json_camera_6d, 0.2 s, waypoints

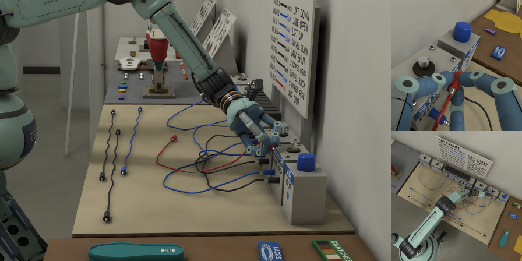R 167 32 1488, 46 58 -67, -89 37 -28, 9, tips 0 -14 145, 10 5 144, -11 7 144. Base. Camera 1344, 2 -96 -28
{"arm": {"position": [0.167, 0.032, 1.488], "rotation": [-0.083, -0.725, -0.684, -0.885, 0.369, -0.284], "gripper": 0.009, "thumb": [0.000, -0.014, 0.145], "index": [0.010, 0.005, 0.144], "middle": [-0.011, 0.007, 0.144]}, "base": [0.000, 0.000, 0.000]}

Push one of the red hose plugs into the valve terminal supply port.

{"arm": {"position": [0.150, 0.022, 1.492], "rotation": [-0.019, -0.763, -0.647, -0.852, 0.351, -0.389], "gripper": 0.000, "thumb": [0.001, -0.002, 0.139], "index": [-0.006, -0.003, 0.133], "middle": [0.004, -0.002, 0.135]}, "base": [0.000, 0.000, 0.000]}
